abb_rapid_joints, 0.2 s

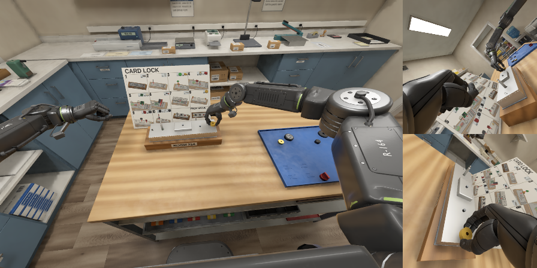R joints 93 34 -108 77 114 -42 -31, 605 -102 94, -1 -2 -100, 46 89 -2, 19, tips 12 23 104, 20 54 105, 5 54 105, -8 33 50, -18 33 45. L joints 78 59 -92 56 -4 68 76, 597 320 171, 29 -62 -73, -24 69 -68, 0, tips 29 -54 85, 17 -35 54, 4 -34 54, -8 -32 49, -19 -32 46. Torso joints 783. Base. Head -5 48. Camera 133 -6 551, 66 -6 -75, -9 -100 0
T_ROB_R: MoveAbsJ [93.3,33.8,-108.4,77.1,114.4,-41.7,-30.9], vmax, fine, tool0;
T_ROB_R: g_MoveTo 18.8;
T_ROB_R: Set_thumb [11.9,22.9,104.2];
T_ROB_R: Set_index [20.2,54.4,105.2];
T_ROB_R: Set_middle [5.2,54.2,105.0];
T_ROB_R: Set_ring [-8.0,33.5,49.8];
T_ROB_R: Set_little [-17.6,33.0,44.8];
T_ROB_L: MoveAbsJ [78.2,58.9,-92.3,56.4,-3.6,68.4,75.9], vmax, fine, tool0;
T_ROB_L: g_MoveTo 0.0;
T_ROB_L: Set_thumb [29.4,-54.5,85.5];
T_ROB_L: Set_index [16.9,-34.7,53.6];
T_ROB_L: Set_middle [4.4,-34.0,53.7];
T_ROB_L: Set_ring [-8.2,-31.8,49.2];
T_ROB_L: Set_little [-18.7,-31.7,46.0];
Set_torso [782.6];
Set_base [0.0,0.0,0.0];
Set_head [-4.9,48.0];

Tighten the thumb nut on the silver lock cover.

T_ROB_R: MoveAbsJ [104.0,32.0,-124.1,87.7,92.1,-29.2,18.7], vmax, fine, tool0;
T_ROB_R: g_MoveTo 4.0;
T_ROB_R: Set_thumb [13.9,35.7,101.2];
T_ROB_R: Set_index [19.0,47.9,103.2];
T_ROB_R: Set_middle [5.0,48.3,103.0];
T_ROB_R: Set_ring [-8.0,34.5,47.8];
T_ROB_R: Set_little [-17.5,34.0,43.2];
T_ROB_L: MoveAbsJ [78.2,58.8,-92.3,56.3,-3.6,68.5,76.0], vmax, fine, tool0;
T_ROB_L: Set_thumb [29.0,-55.2,85.4];
T_ROB_L: Set_index [16.9,-34.7,53.4];
T_ROB_L: Set_middle [4.4,-34.0,53.6];
T_ROB_L: Set_ring [-8.4,-32.0,49.7];
T_ROB_L: Set_little [-18.3,-31.2,45.9];
Set_base [0.0,0.1,0.0];
